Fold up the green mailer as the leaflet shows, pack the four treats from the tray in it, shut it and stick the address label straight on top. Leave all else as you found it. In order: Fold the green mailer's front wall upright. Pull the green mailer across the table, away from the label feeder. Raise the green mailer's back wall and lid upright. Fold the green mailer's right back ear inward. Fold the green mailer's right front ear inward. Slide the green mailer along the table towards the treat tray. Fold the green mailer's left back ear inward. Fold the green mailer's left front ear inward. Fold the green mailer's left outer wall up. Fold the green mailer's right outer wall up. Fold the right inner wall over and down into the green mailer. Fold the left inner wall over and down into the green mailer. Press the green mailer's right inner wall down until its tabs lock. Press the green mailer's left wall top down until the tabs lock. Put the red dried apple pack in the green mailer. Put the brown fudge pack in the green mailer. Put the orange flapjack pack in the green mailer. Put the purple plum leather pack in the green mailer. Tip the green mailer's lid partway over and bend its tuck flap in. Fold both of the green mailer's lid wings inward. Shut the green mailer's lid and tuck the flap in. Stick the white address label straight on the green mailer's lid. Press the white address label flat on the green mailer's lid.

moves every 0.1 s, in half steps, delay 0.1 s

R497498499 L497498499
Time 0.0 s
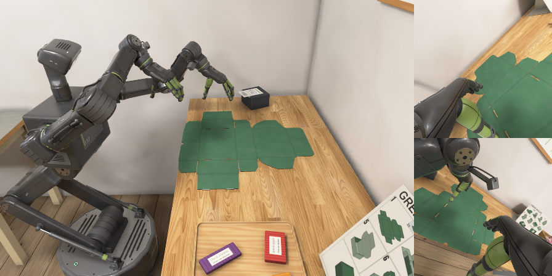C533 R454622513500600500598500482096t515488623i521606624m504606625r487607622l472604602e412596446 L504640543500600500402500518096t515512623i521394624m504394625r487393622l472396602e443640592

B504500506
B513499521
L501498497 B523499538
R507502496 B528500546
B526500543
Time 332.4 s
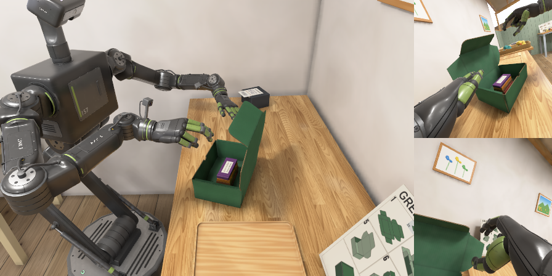C533 R489621429576564510561435455057t515511624i524583626m506583625r490540566l479539559e393611373 L511660516491585448447540575028t555396575i527356597m504350606r482355597l460377585e439640597

R509500456526490517500m500499500 L539460508495480525500
R510500454524490515500 L541456507493480526500
R516502456524490515500t500501500i500499500 L543456507492480524500
R520506455526490517500 L545454506492478524500
R523506458524492515500 L544454504494478523500
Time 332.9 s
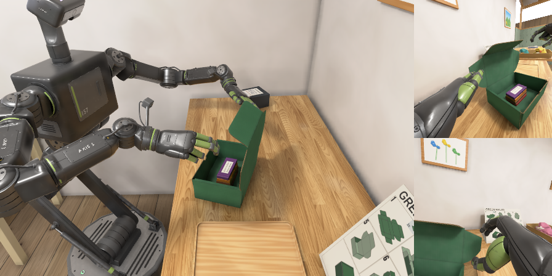C533 R492622418564570532574456449056t515511624i524582626m506582625r490540566l479539559e383607368 L522649519482578441427529561028t555396575i527356597m504350606r482355597l460377585e446635594

R523506458524492515500 L545454503494480523500
R526508463527490515500e504472499 L544456502493480526500
R528508467527490515500 L546458500493478526500
R529510471526490517500t500504500i500498500m500498500 L547462495492478524500
R531514474526490517500t501508500i500496500m500496500r500501498l500501498 L548468485494480523500
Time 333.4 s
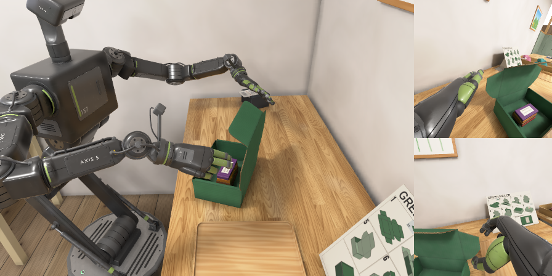C533 R500625409549568554583481448055t515512624i524582626m506582625r490540566l479539559e383600368 L535638519476569432411513544028t555396575i527356597m504350606r482355597l460377585e455629588

R538514474527492515500t500503500i500499500m500499500r500501500l500501500 L548468470494480523500
R544516475527492515500t500498500r500500501l500500501 L550470452494480523500
R541516482524490515500t500496500m500501500 L544476447495482521500
R532514490519492511500 L531482457497486517500
R518508498512496507500 L518488476497490509500
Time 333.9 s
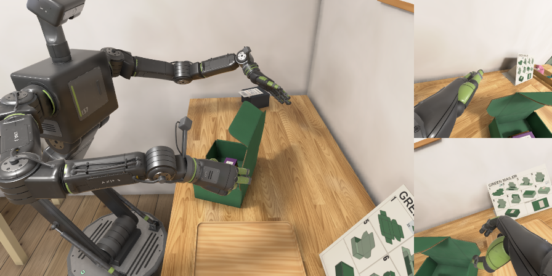C533 R510629403534560573589505454052t515514624i524580626m506581625r490540566l479539560e394602373 L548631509475559424404495528028t555396575i527356597m504350606r482355597l460377585e465622574

L504492492
L497496499
hold
hold
hold
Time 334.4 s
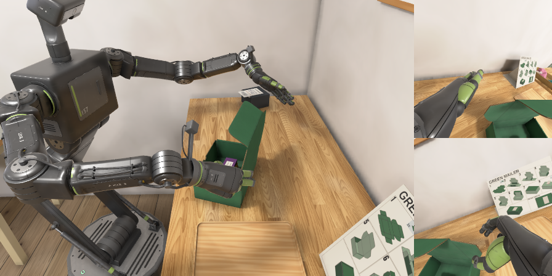C533 R512630403532558575589508455052t515513624i524580626m506581625r490540566l479539560e397604375 L549630507475558422403492525028t555396575i527356597m504350606r482355597l460377585e467621571

hold
R498498501
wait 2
Ll500498498
Lt511507504i499505506m500498498r500502502
Lt523532520i498516515m501509507r501525518l500507507
Lt514563538i498524520m502524515r504571520l506542520
